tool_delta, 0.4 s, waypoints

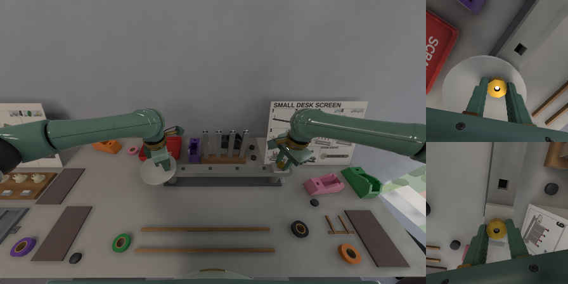R 269 465 314, 0 100 0, -38 0 92, 27. L -183 464 312, 0 100 0, 39 0 -92, 27. Base. Head 0 47. Camera 594, 0 73 68, 100 0 0

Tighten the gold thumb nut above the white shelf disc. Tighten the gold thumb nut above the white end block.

R503501500501499606473 L501501500499500606473 B500500500
